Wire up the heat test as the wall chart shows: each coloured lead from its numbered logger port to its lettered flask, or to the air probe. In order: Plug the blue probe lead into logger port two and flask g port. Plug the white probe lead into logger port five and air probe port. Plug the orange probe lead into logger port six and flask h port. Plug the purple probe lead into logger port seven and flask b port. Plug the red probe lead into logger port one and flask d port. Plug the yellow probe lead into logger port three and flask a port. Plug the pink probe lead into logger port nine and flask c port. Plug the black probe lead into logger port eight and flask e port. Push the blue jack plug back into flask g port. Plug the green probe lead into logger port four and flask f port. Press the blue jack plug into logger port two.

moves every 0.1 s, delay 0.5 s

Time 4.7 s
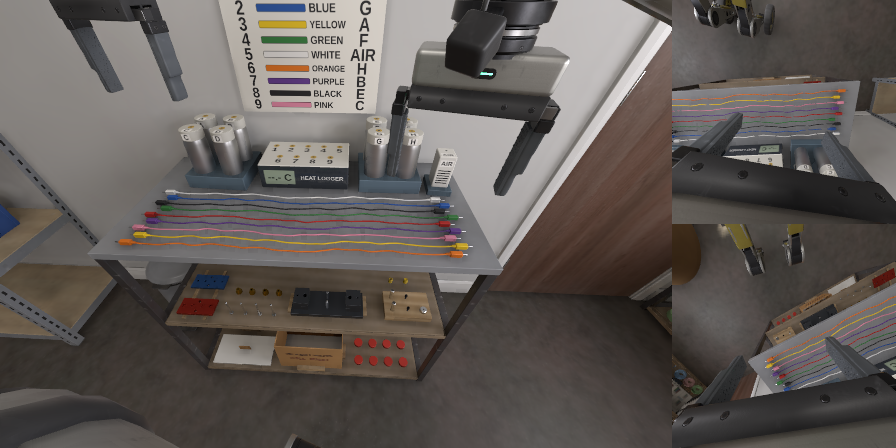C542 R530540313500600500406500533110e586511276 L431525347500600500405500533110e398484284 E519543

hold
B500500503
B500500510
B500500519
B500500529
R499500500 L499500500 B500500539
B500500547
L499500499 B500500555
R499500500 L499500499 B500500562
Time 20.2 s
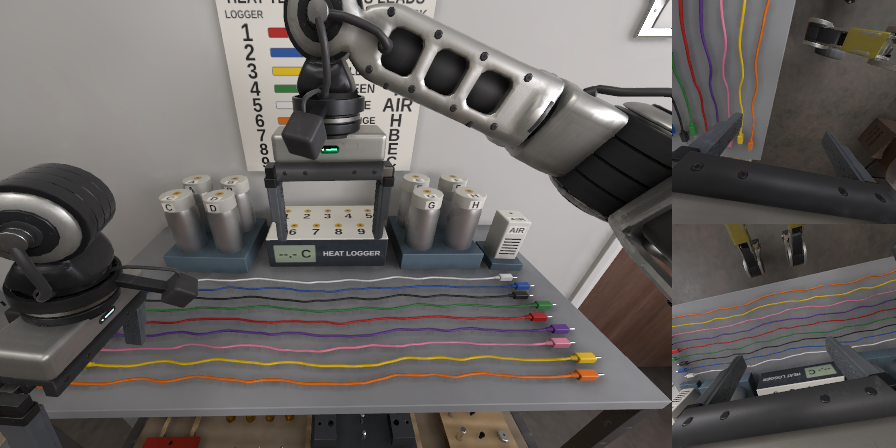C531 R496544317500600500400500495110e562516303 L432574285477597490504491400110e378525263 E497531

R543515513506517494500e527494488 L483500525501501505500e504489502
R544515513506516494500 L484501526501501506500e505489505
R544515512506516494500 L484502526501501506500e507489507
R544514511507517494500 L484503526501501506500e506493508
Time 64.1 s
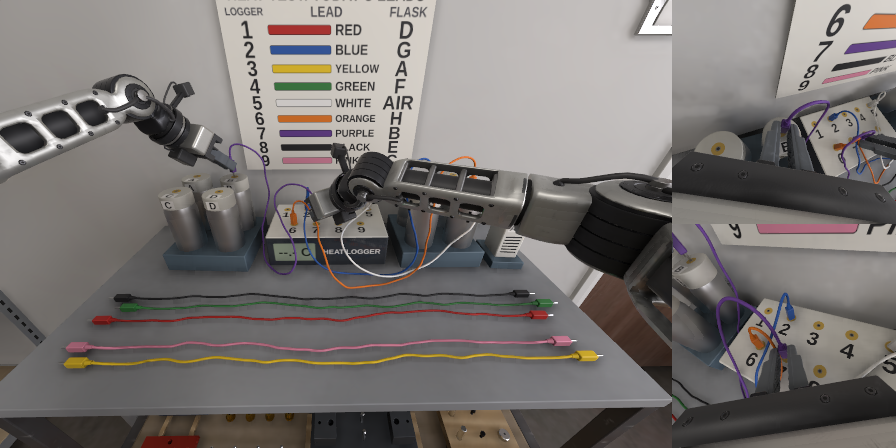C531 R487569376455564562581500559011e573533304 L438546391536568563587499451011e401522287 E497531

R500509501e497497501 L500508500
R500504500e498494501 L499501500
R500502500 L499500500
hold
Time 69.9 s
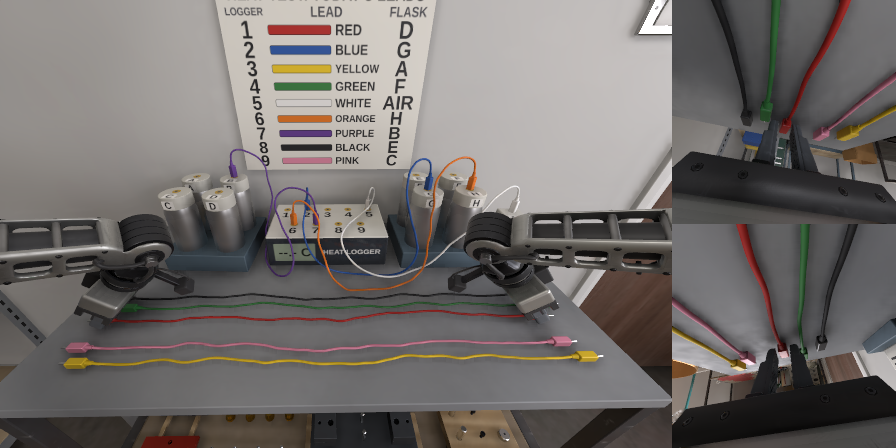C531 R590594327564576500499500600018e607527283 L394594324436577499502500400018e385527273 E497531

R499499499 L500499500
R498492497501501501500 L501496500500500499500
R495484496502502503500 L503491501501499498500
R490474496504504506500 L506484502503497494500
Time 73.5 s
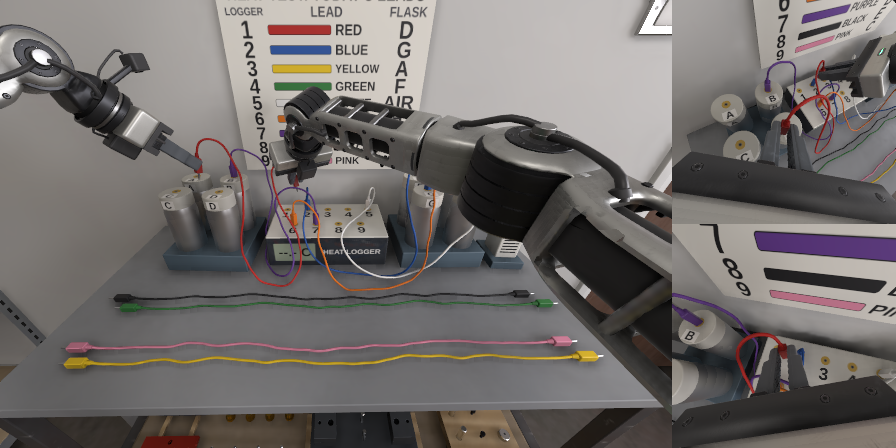C531 R473554389475572565591494542011e539520303 L433537366540571558579504439011e385519271 E497531

R500503501
L500500500
hold
hold
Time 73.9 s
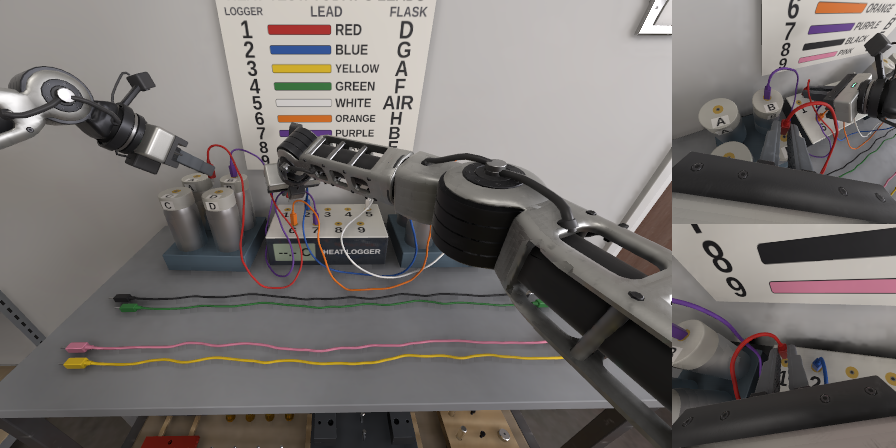C531 R468564394472565571593500536011e534528303 L435541370543564563583500444011e384524271 E497531

hold
R498501498502501501500 L502503497502500499500
R497504496503500502500 L505505494503500498500
R498506497 L503506495
R499507499 L501507499501500499500
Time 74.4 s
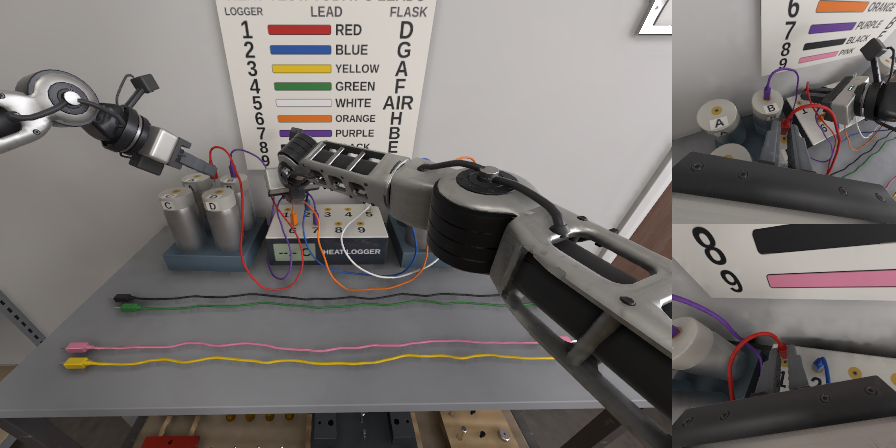C531 R468566394472565571593500536011e533529303 L436542371543564563583500444011e384524272 E497531

R500508500 L499508500
R500509499 L499509500
R501511499 L500511500
R501515499 L499515500
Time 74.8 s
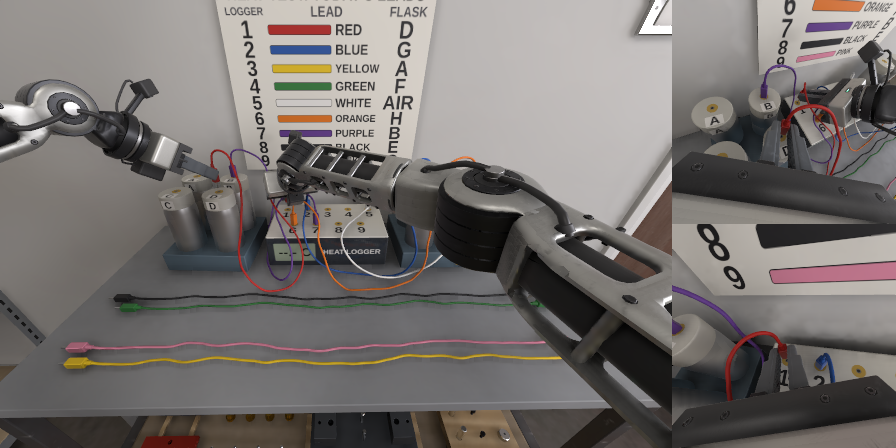C531 R467567393471562573593501536011e534529303 L437543369544562565583500444011e383525270 E497531

R501519499 L499518500
R501521500 L499520500
R501520500 L499519501
R501515500 L499515501
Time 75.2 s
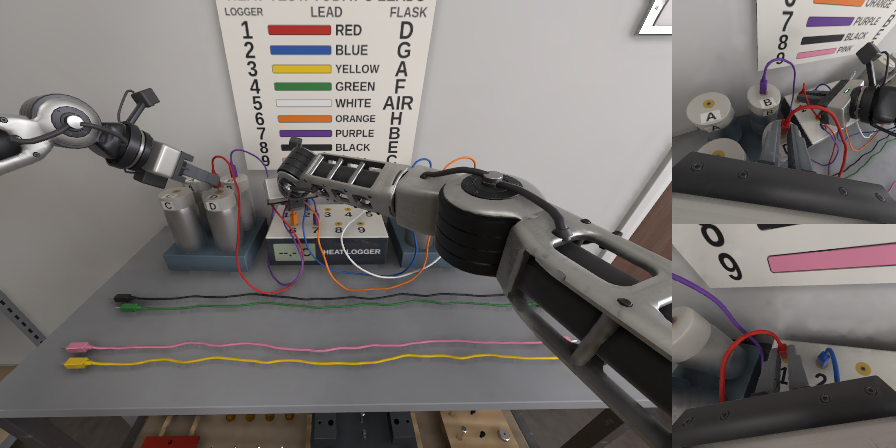C531 R467569393471562573593501536011e535531304 L437546369544561566583500444011e382526269 E497531

R501509500 L500509501
R501503500 L500503501
R501502500 L500502501
hold
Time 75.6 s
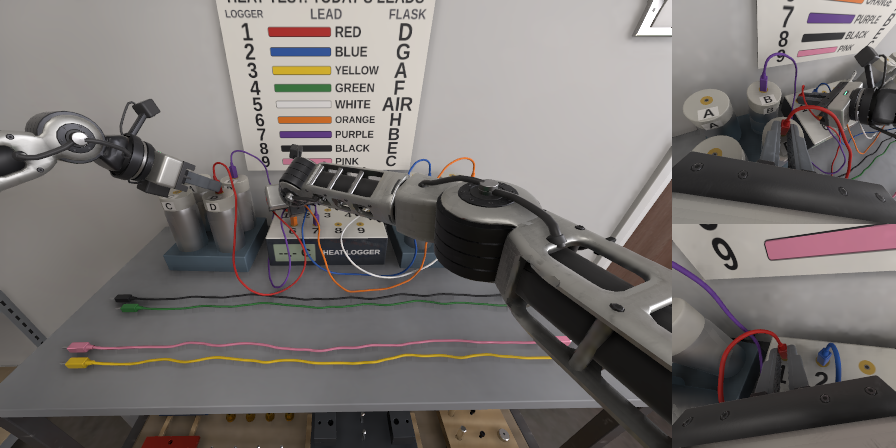C531 R467572394470561574593500537011e535533304 L437549370545559567583501444011e381528269 E497531

R501502499499501500500
hold
hold
hold
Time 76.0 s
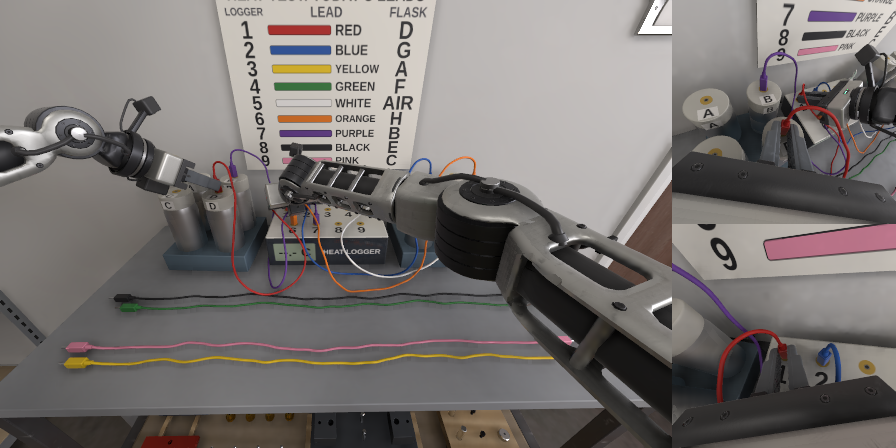C531 R467572393471562573593501537011e535532304 L437548369545561566583500444011e382528269 E497531

hold
hold
R500500500500500500500
hold
hold
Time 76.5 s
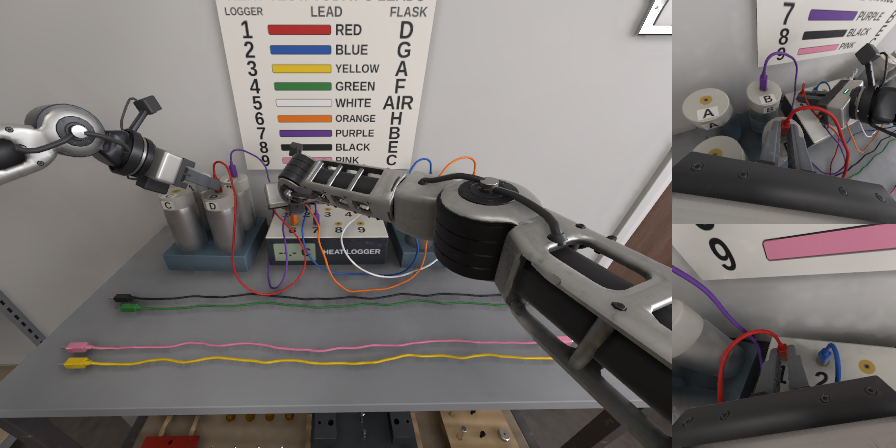C531 R467572393471562573593501536011e535532303 L437548369545561566583500444011e382528269 E497531

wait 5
R500500500500500500515 L500502500500500501515
R500500500500500500511 L500502500500500501511
hold
hold
R501499499 L500499499
R502492495 L498496497
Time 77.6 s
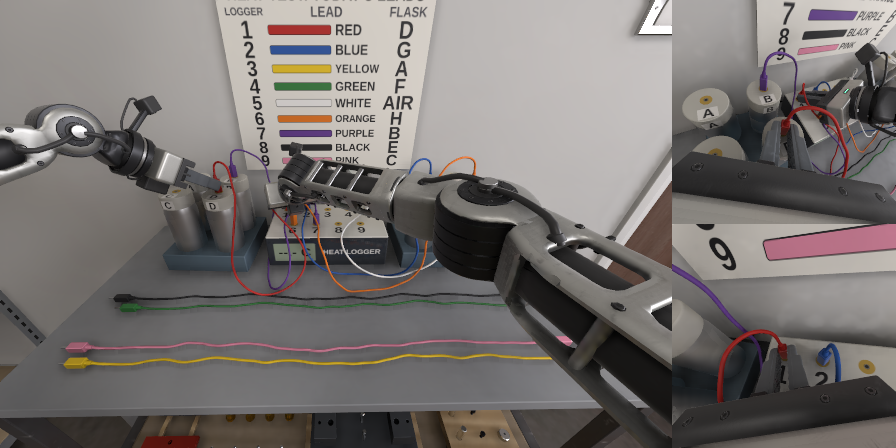C531 R467572393471562573593501536011e535532303 L437548369545561566583500444011e382528269 E497531

R504483490499500500500 L495493492499500501500
R507470485497498497500 L491491486498502503500
R512463481496496494500 L488492481497504506500
R521463475494494490500 L486496478495505509500
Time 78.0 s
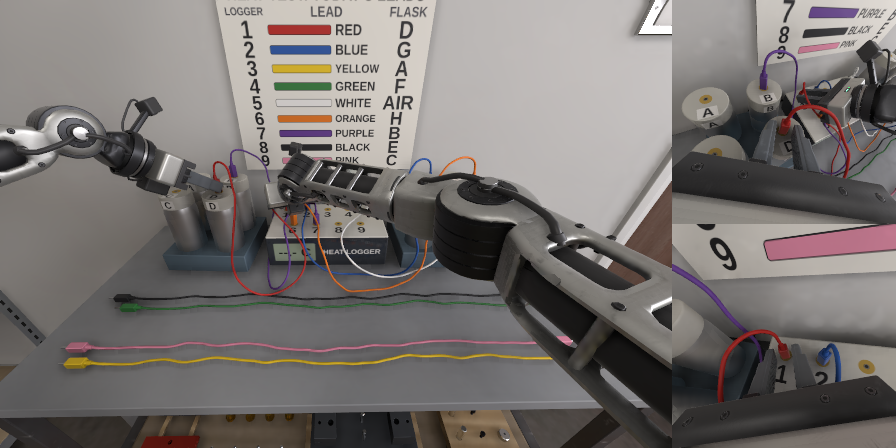C531 R467572393471562573593500536022e535532303 L437549369544561566583501444022e382528269 E497531

R530468471492492488500 L486501476493506511500
R538475468491491487500 L486505476493507513500
R543484467491491487500 L485507476493507513500
R545491468491491487500 L485507476493507512500
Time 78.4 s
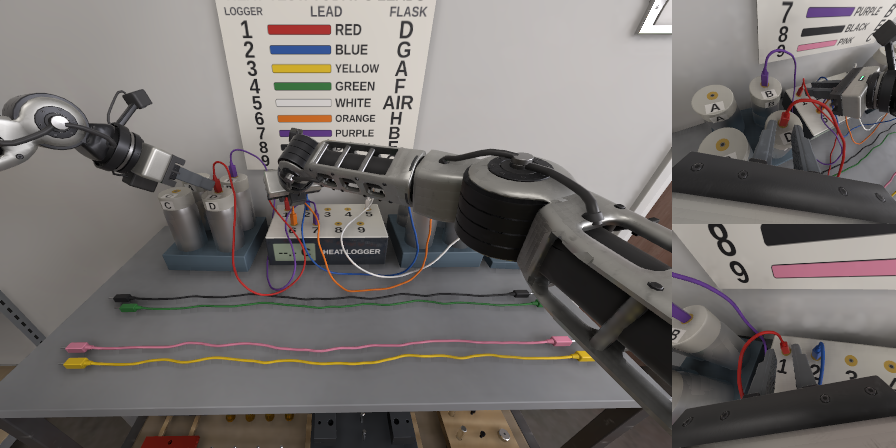C531 R469562388472565571592499538022e540527304 L434546365543564564582502442022e380527267 E497531

R546494470491491487495 L487508477493507512495
R546497471491491487500 L487509477493507513500
R546499471491491487500 L488510477493507513500
R547501471491491487500 L488511478493507513500
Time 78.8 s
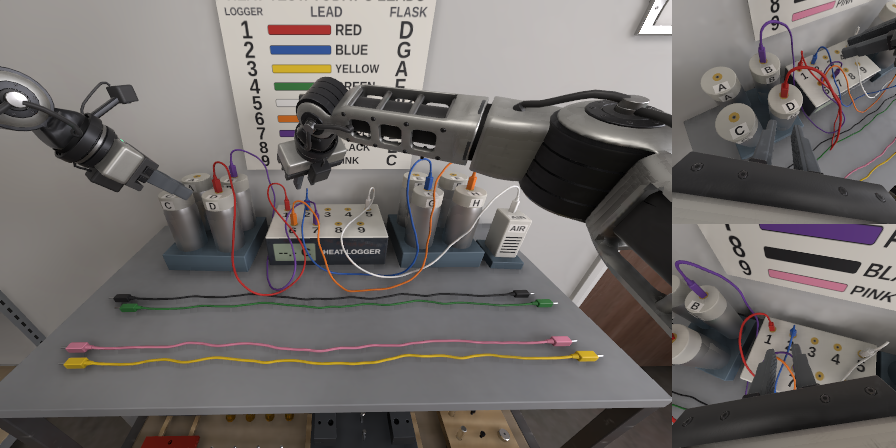C531 R483550376477576560586488549022e554515304 L428547354536576553575510435022e378525263 E497531

R547503472491491486500 L488512478493507512500
R548504472490491486500 L488512478493507512500
R548504472490491487500e528495484 L488512478493507513500
R548505471491491487500 L488513478493507513500
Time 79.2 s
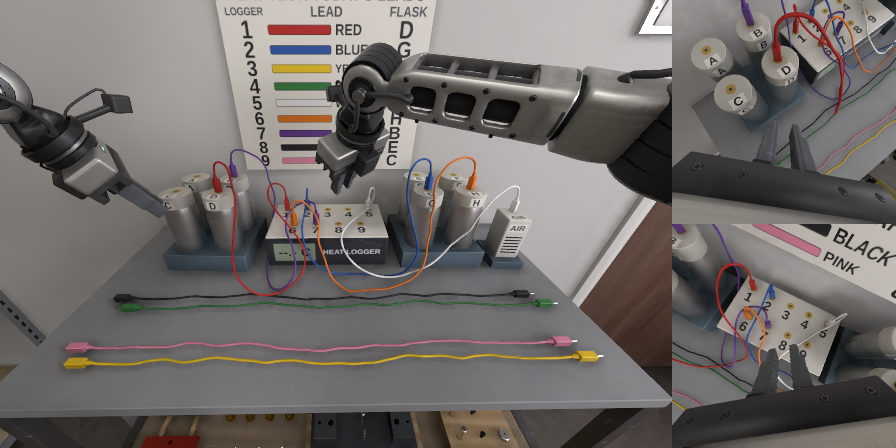C531 R503548363485587548576479562017e571510300 L422550344526587542565516426017e377523260 E497531

R547507470491491487500 L488513478493506512500e497498493
R547509471491491487500 L488513478493506512500
R547511472491491486500 L488512479493507513500
R546513472491491486500 L489513479493507513500
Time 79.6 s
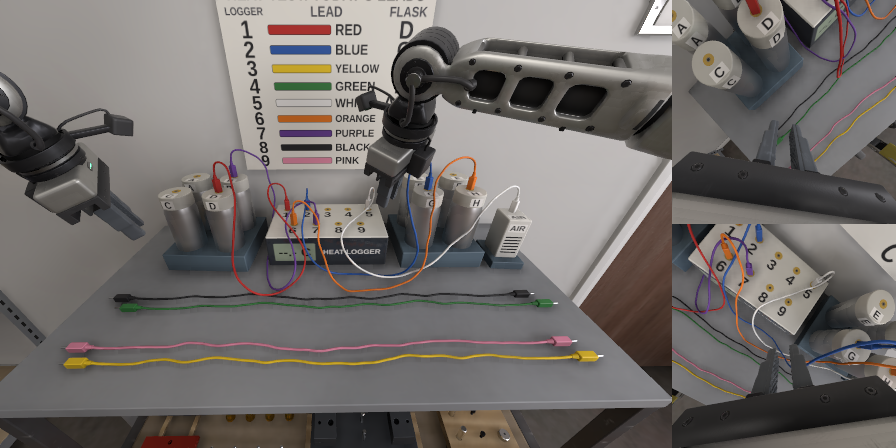C531 R523549351497594535562474574017e584509295 L417555334513594531553519418017e376523257 E497531

R545515472491491487500 L489513479493507512500
R545516473491491487500 L489515479493507512500
R545517474491492487500 L489516480493507513500
R543519475491492487500 L489516482493506513500
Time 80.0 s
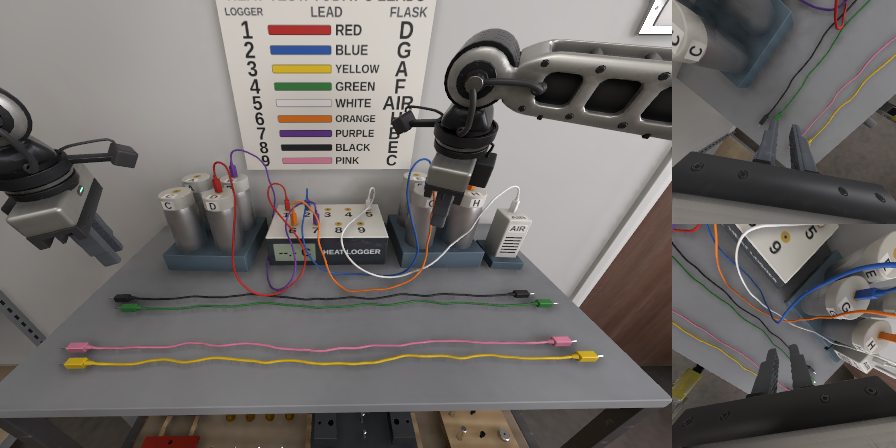C531 R543552338511596524547473584017e596508287 L412561325498598520541520411017e375523255 E497531

R543521475491491487500 L489516482493506512500
R542523474491491487500e517510479 L490518483494507512500
R541525474492492487500 L491520483494507512500
R539528477492492487500 L492521485493507513500
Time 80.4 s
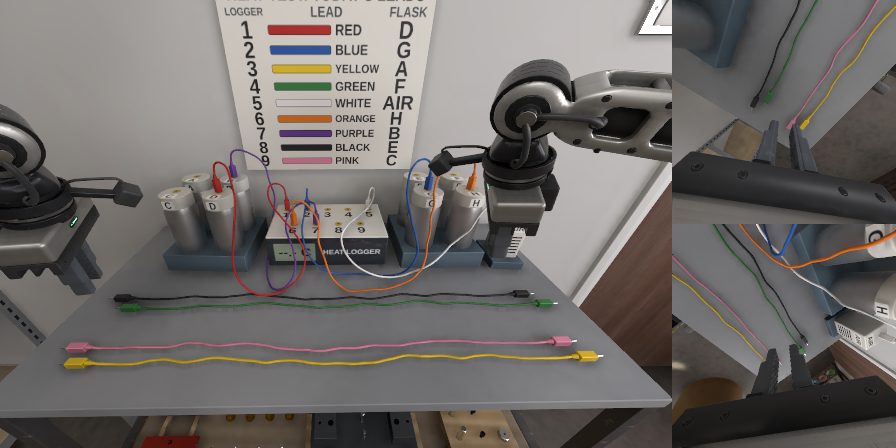C531 R563558326527595515530477593017e606512279 L407567316481597512528517405017e374524253 E497531

R535531480491491487500 L492522489493507513500
R526532485492492487500 L494521493493506512500
R517530490493493488500 L496519496494506511500
R509524496495494492500 L498514499496504508500e505500512
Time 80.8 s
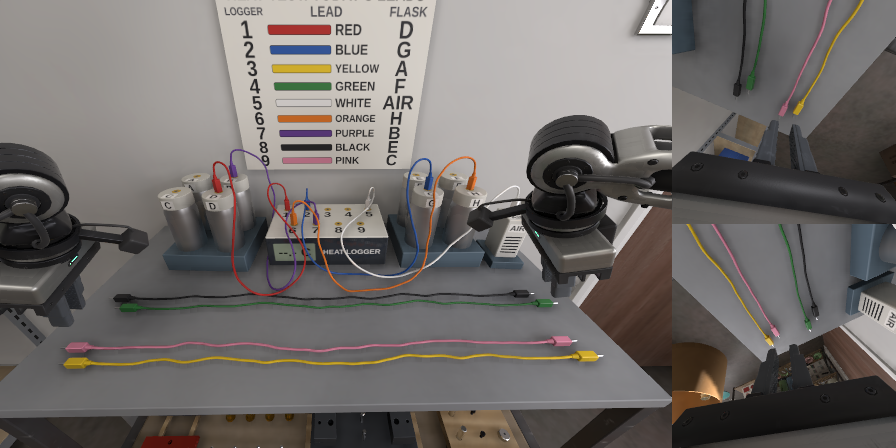C531 R581568315544590508514485598017e615517270 L402574308464593506515512402017e373526252 E497531

R503517499497496495500 L499509501498502504500
R501509500 L499504501499501501500
hold
L500500500
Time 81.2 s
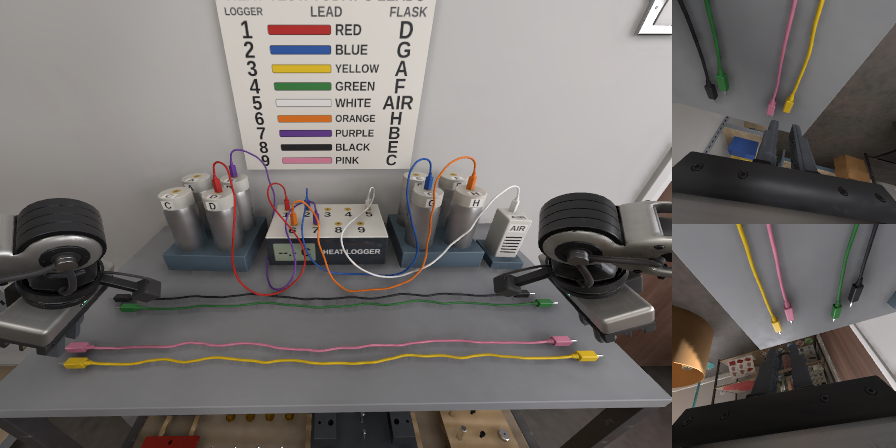C531 R595581307559580504500496600017e620524264 L399583304448585501504503400017e374528255 E497531

hold
hold
R499505500500501500500 L500507499
R499511500499502501500 L500514498500500501500
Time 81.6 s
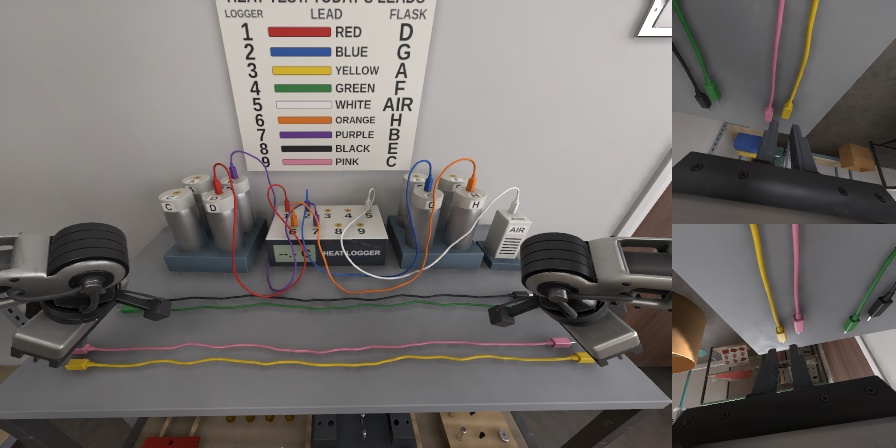C531 R596588307565576504494500600017e619526267 L399588304443582500501500400017e376529259 E497531

R499514500499502500500 L500516499
R500514500500501500500 L500514500
R500509500 L500509500
R500504500 L501505499
hold
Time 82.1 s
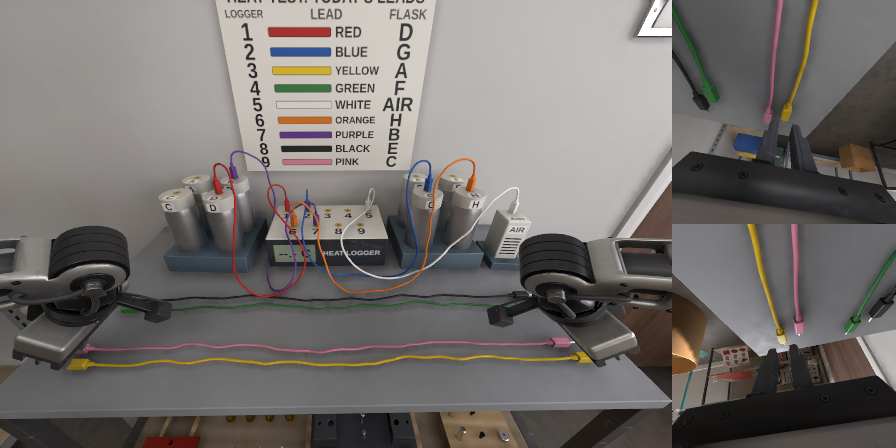C531 R596590307564577503496500600017e619526267 L399590304443582500501500400017e376530259 E497531

L500500500
R500500500500500500483 L500499500500500500483
L500500500
hold
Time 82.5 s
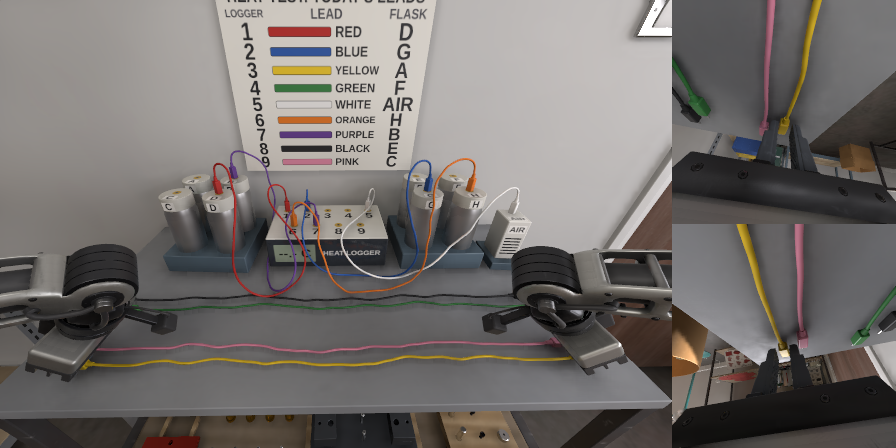C531 R596594307564577502497500600017e618528269 L399595304442582500501500400017e376532260 E497531

hold
hold
hold
hold
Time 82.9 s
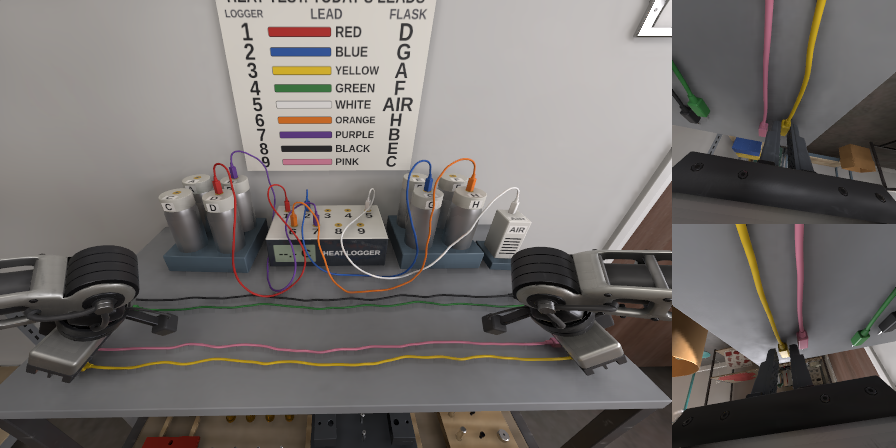C531 R596594307564577502497500600017e618528269 L399595303442582500501500400011e376532260 E497531

hold
R499499500 L500499500
R497492501500500501500 L501494499500499499500
R493484502501501503500 L502488498502498497500
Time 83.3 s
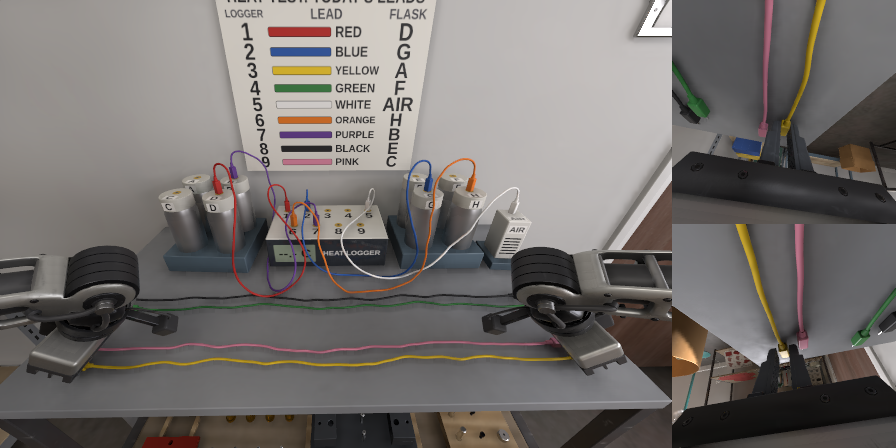C531 R596594307564577502497500600011e618528269 L399595303442581500501500400011e376532260 E497531

R486475503503504507500 L505479498504496493500
R478469506505506511500 L507471501506494489500
R468465510506506513500 L508465509507493487500
R460465514506507514500 L508464516508492487500
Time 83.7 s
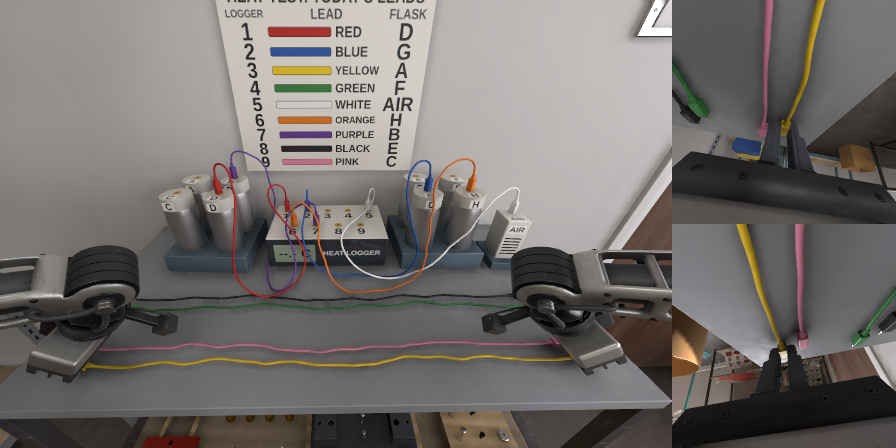C531 R596594307564577502497500600011e618528269 L399595303442582500501500400011e376532260 E497531

R457468518506507514500e485481516 L507466523508492487500
R456471520506507514500 L507469527508492486500e502488501
R456473521506506515500 L506472530508492486500e503489504
R457476521507506515500 L505473532508492487500e504492507
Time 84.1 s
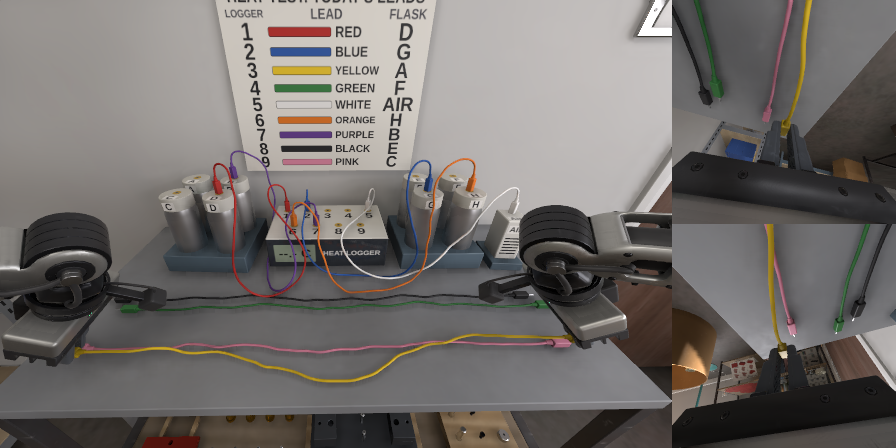C531 R588582309554584503503495600011e618525268 L401584304453588502508507401011e374530255 E497531

R457479522507507515500 L505477533508492487500e504496508
R456480524507507515500 L505477535509492486500e505495509
R457482526506507514500 L504480535509492486500e505495509
R459485528506507514500 L503482535509492487500e506495510
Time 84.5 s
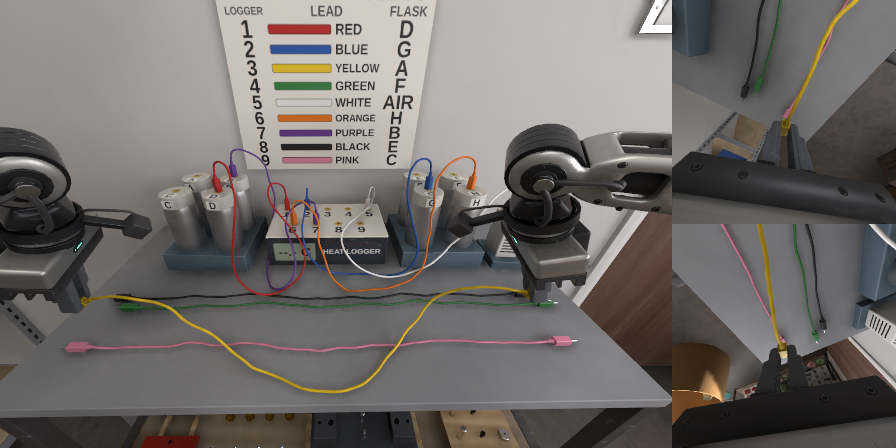C531 R570568317536593506515488598011e612516274 L405569314471595508522515404011e374525254 E497532

R460487531507506515500 L504483535509492487500
R461488533507506515500 L504482536509492486500
R463490535507507515500 L503483536509493486500
R464492538507507514500 L502484535508493486500
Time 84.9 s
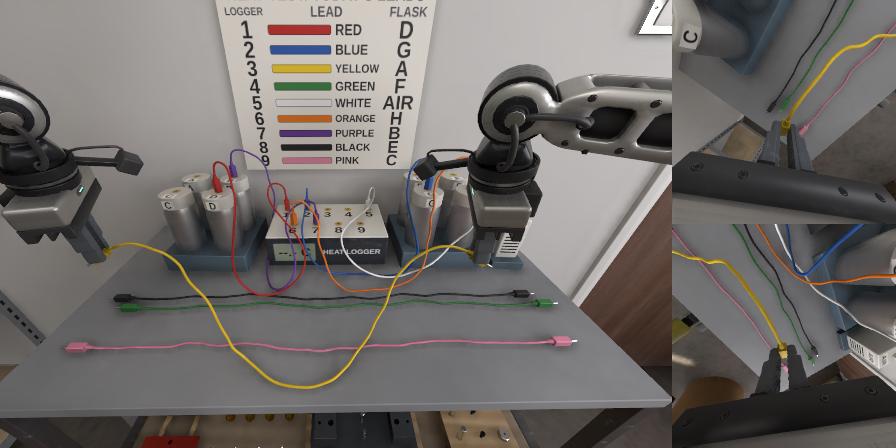C531 R553559325518598512527483595011e604512281 L406560326487598516536520409011e376522258 E497531

R466494540507507514500 L502485535508492487500
R467495541507507515500 L501485536509491487500
R469497542508507515500 L502484535509492486500
R470499542508506514500 L502485534509492486500
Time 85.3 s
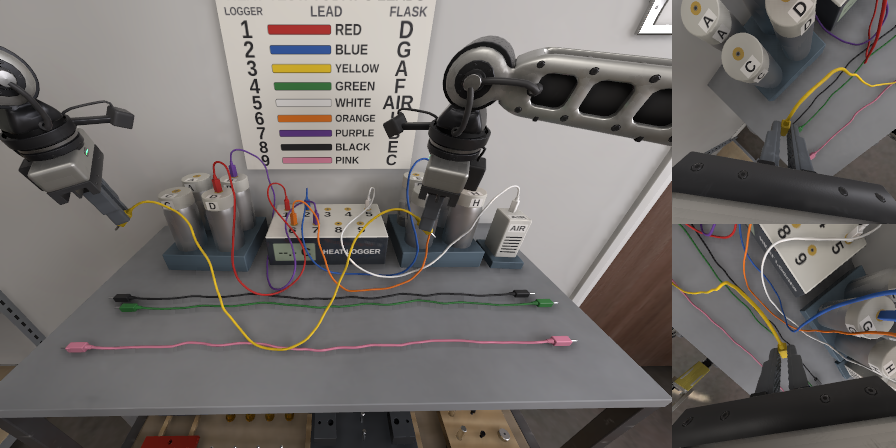C531 R533553340496598521542482589011e596510288 L408551344507595530553522418011e379520263 E497531

R472501543507506514500 L502486535509492486500
R474502544507507515500 L502487535508492487500
R474505545508507515500 L502487536508492487500
R474507544508507514500 L503489536509492486500
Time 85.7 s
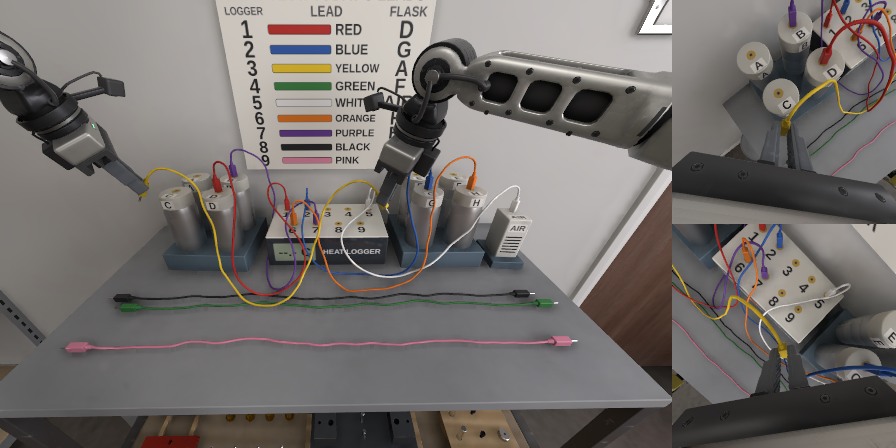C531 R520550355480593530553485583011e587512295 L409545357519589541564520426011e383520268 E497531

R475513541507507514500 L504496534509492486500
R478519535507507514500 L505503530508492487500
R486525525506506511500 L507509524507493489500
R493528515505504508500 L508512518505495492500
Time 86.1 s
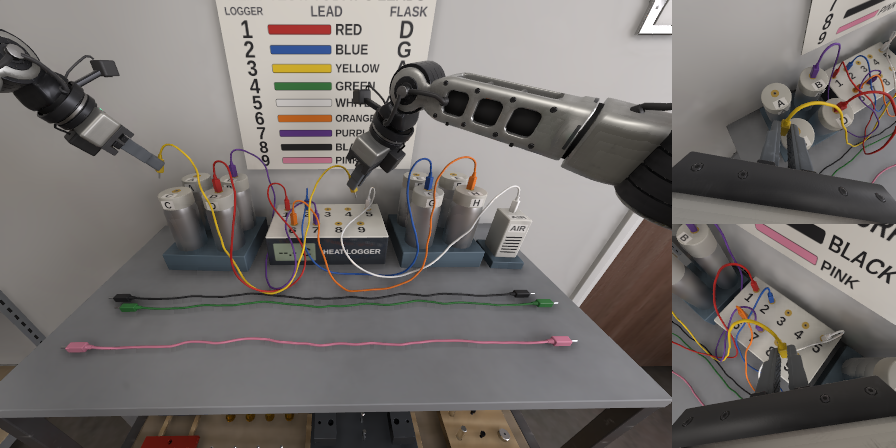C531 R506550375463583542565490575011e577517300 L410538374532577555577512438011e388521275 E497531

R497524508503502504500 L506511512503497496500
R499517505 L504508508
R499509503 L502504503
R500503500500500500500
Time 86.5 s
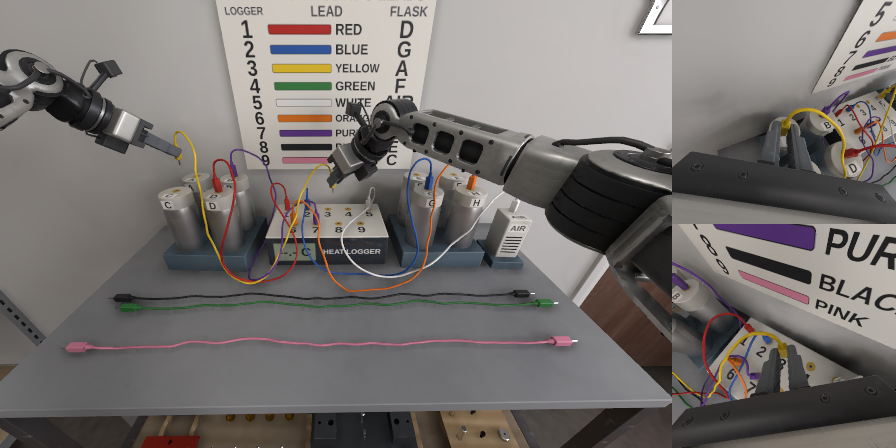C531 R495556391452569554573498568011e566526304 L412538388539562568585503448011e394524281 E497531

hold
R501500500 L500500500
hold
hold
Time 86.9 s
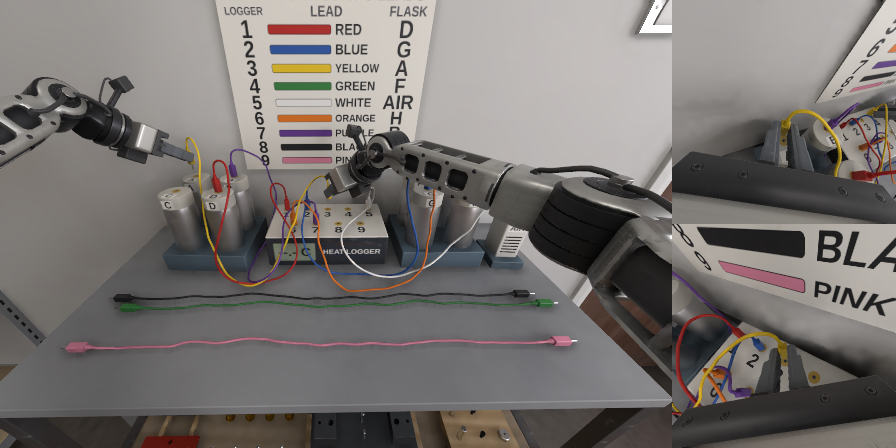C531 R494565395450565558575500566011e564533305 L414542393540557572587500451011e395528283 E497531

hold
R498501498502500502500 L502502497
R497503496503500503500 L504504494
R499505496 L503506495
R500505499501500501500 L502507498
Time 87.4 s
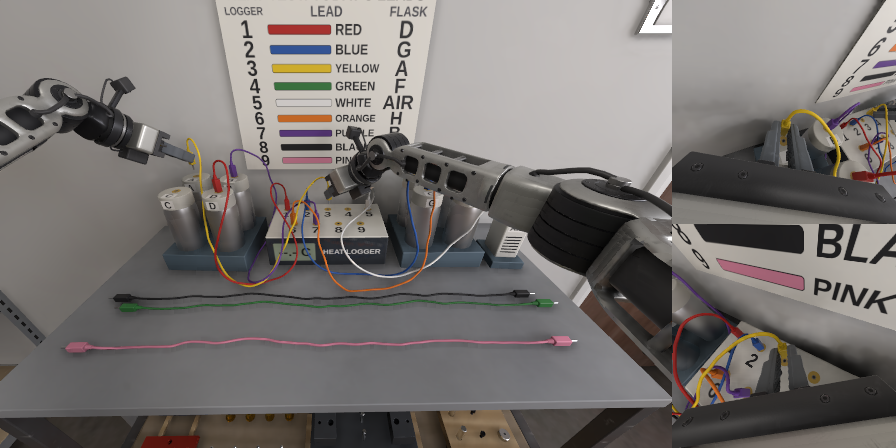C531 R494566395450565558575500566011e564533305 L414542393540557572587500451011e396528284 E497531

R500507500 L500508500
R500509500 L500509500
R500511500e500501500 L501511500
R500515500 L501515500e498503498
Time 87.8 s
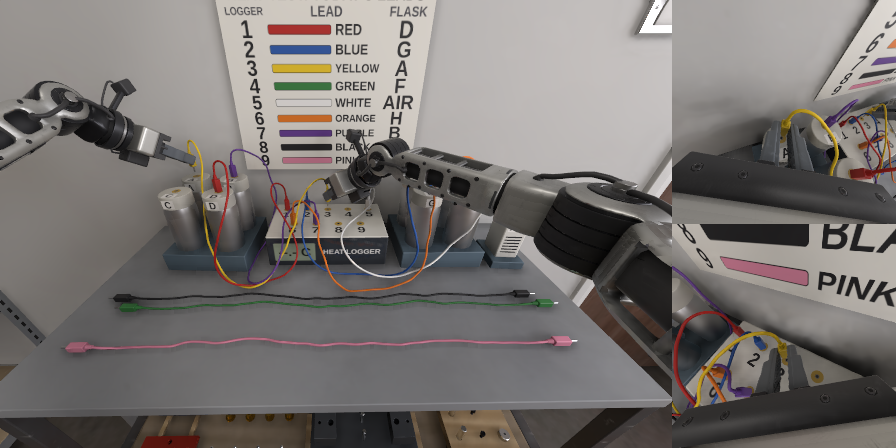C531 R493567394448562559575500566011e566534305 L415543391540557572587500451011e394528282 E497531

R500517501 L501518499
R500519501 L501520499
R500518501 L501520499
R500513500 L501515499
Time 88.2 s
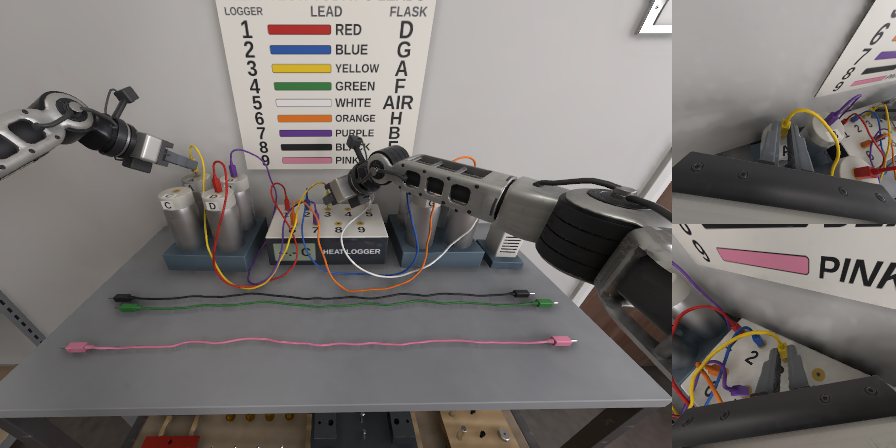C531 R493569394448561560575500566011e567535305 L415546392540557572587500452011e393530282 E497531

R500508500 L501509500
R500502500 L501502500
R500500500 L501501500
hold
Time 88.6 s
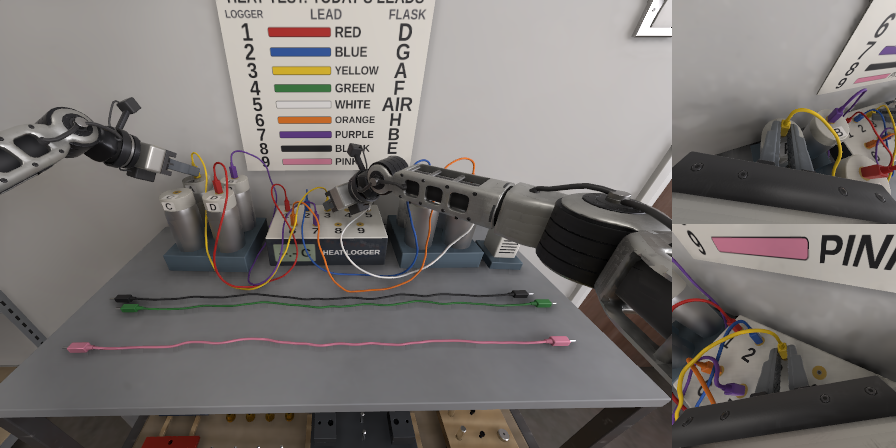C531 R493572394447559561575500566011e567537305 L415549392540554574588501452011e391532281 E497531

R500500500
hold
R500500500499500500514 L501501499499501500514
R500500500499500500511 L501501499500501500511
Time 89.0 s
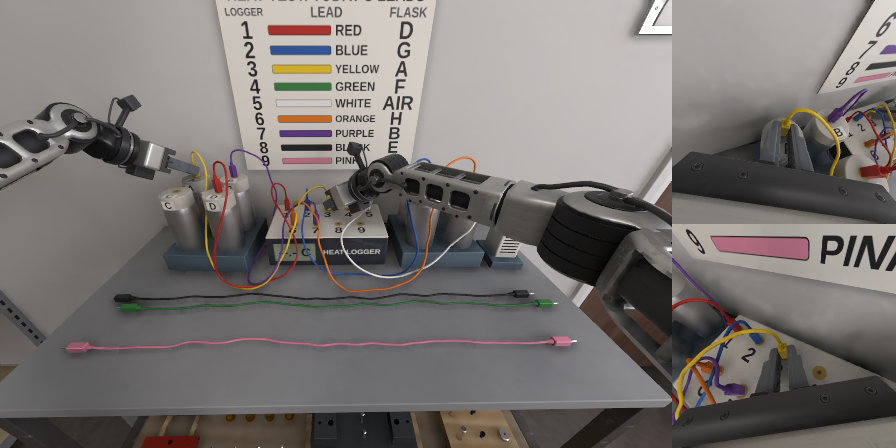C531 R493572394448561560575500566011e567536304 L416549391540557572587500452011e392531281 E497531

R500500500500500500500 L501501499500500500500
hold
R500499499 L499498500
R503493497 L498495498
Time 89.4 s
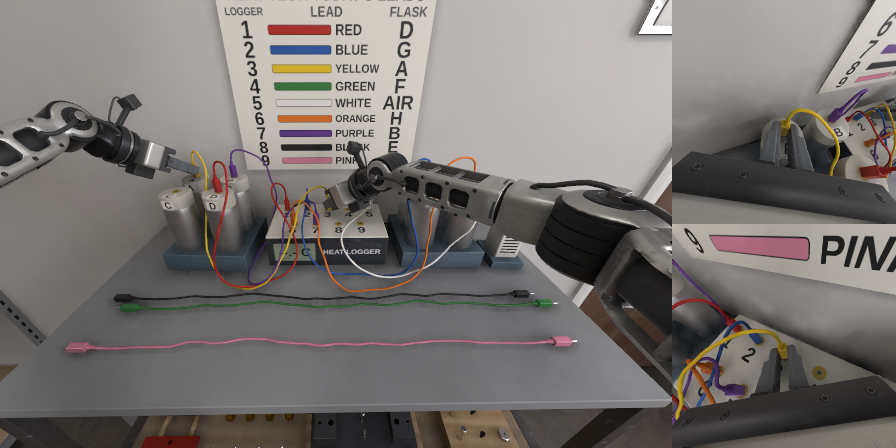C531 R493572394448561560575500566013e567536305 L416549391540557572587501452011e392531281 E497531

R506484494500500499500 L496490494
R511472490499499497500 L493484488498502503500
R514464485497497494500 L490480483495504507500
R519462478495495490500 L490483476493506511500
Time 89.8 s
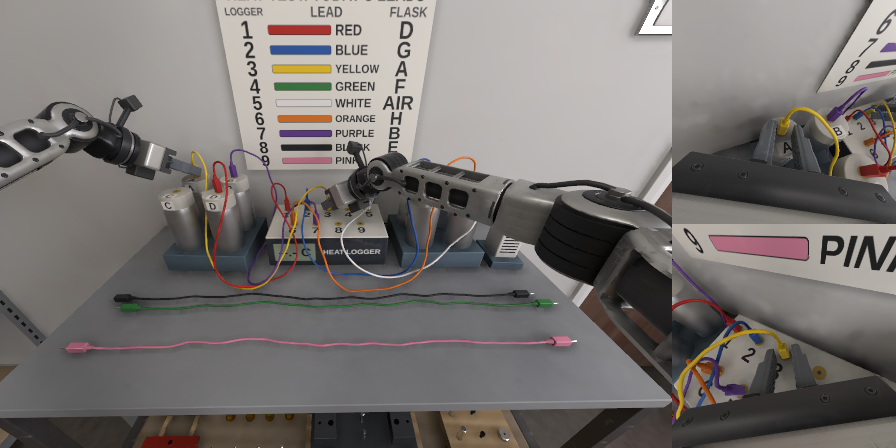C531 R493572394448561559575500566022e567536305 L416549391540557572587500451022e392531281 E497531

R522465471494493487500 L489491470492507513500
R524474466494493486500 L489499467492507514500
R527483462494493486500 L489504467492508514500
R529490459493493486500 L490508467491508515500
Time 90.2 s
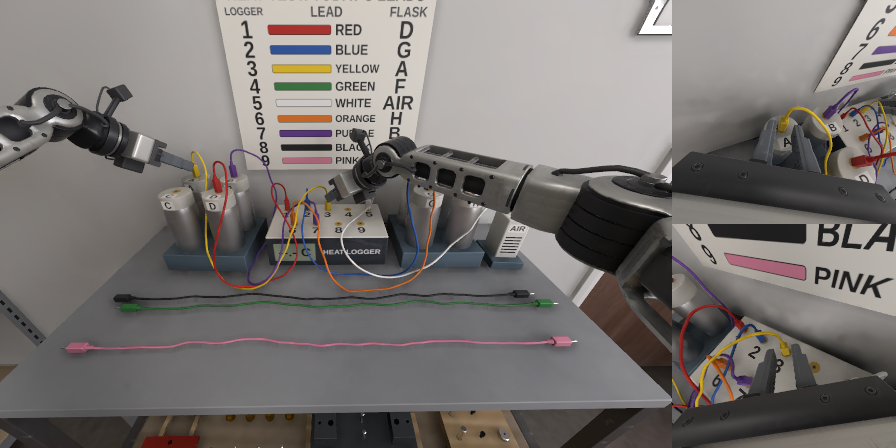C531 R497563390449564558575499566022e571532304 L414544388539560570586502449022e391529279 E497531

R529493457493493486496 L491511467491508515496
R529496456493493485500 L492513469491508514500
R530499457493493485500 L493515470491507514500
R531501458493493486500 L495516470491507514500
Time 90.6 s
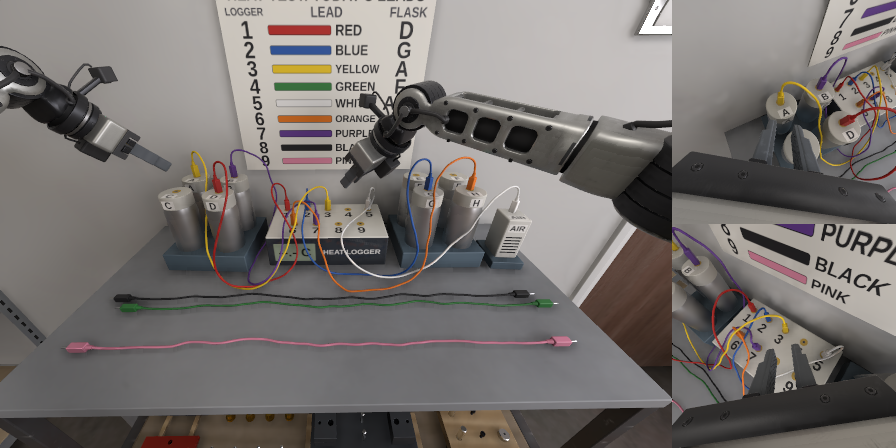C531 R506550378457576548567491573022e578521300 L409541375533574559579512440022e387523275 E497531

R531501459493493486500 L495517470491508514500
R532502460493492486500 L495516470491508514500
R534504462493493485500 L494515470491507514500
R536508465493493485500 L494514470491507514500
